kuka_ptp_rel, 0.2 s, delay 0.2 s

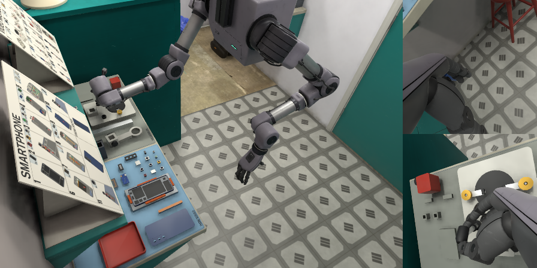R joints 32 -10 54 -45 -92 -129, 567 -341 955, 41 -82 -39, -59 8 -80, 10, tips 15 28 124, 22 62 125, 5 45 63, -12 43 56, -28 40 51. L joints -57 7 126 0 -51 0, 82 305 826, -33 10 -94, -94 8 34, 96, tips 15 12 123, 26 -105 124, 5 -106 125, -16 -106 122, -40 -102 103. Torso joints 569. Base. Camera 679 831 1857, -36 -58 -73, -88 48 5

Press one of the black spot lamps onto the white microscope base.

R: PTP_REL {A1 0.09, A2 0.07, A3 -0.76, A4 0.07, A5 0.50, A6 0.46}
R: GRIP(0.0)
